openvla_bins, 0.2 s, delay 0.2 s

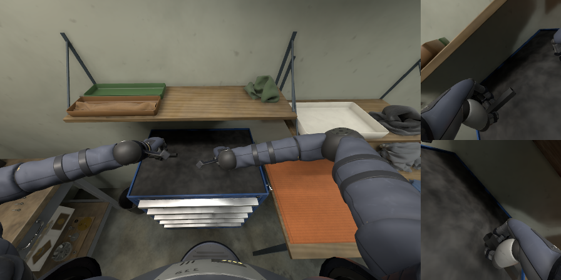R 44 113 705, 8 62 78, -19 -76 63, 0, tips 15 39 123, 21 54 125, 5 52 122, -12 57 121, -27 57 108. L -212 67 628, 1 58 81, -11 81 -58, 15, tips 14 -31 124, 21 -60 125, 4 -61 125, -12 -58 121, -28 -57 109. Base. Head 0 49. Camera 1646, 0 -66 -75

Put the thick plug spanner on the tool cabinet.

128 137 138 128 128 128 0 128 128 128 128 128 128 128 128 128 128 128 128 128 128 128 129 136 144 126 128 128 0 128 128 128 128 128 128 128 128 128 128 128 128 128 128 128 128 128 128 128 128
